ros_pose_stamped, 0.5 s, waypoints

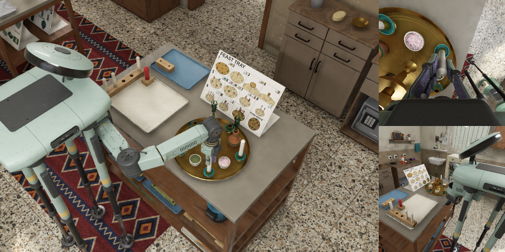R 465 -490 925, 0 0 -100, -99 -15 0, 18. Base. Camera -315 -1086 2377, 46 43 -78, 69 -73 1
pose: {position: {x: 0.4647, y: -0.4905, z: 0.9254}, orientation: {x: -0.758, y: 0.652, z: -0.002, w: 0.001}}
gripper: {position: 0.0178}
base: {forward: 0.0000, left: 0.0000, turn_left: 0.000}

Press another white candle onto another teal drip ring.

pose: {position: {x: 0.4647, y: -0.4904, z: 0.9264}, orientation: {x: -0.756, y: 0.655, z: -0.001, w: 0.000}}
gripper: {position: 0.0099}
base: {forward: 0.0000, left: -0.0001, turn_left: 0.000}
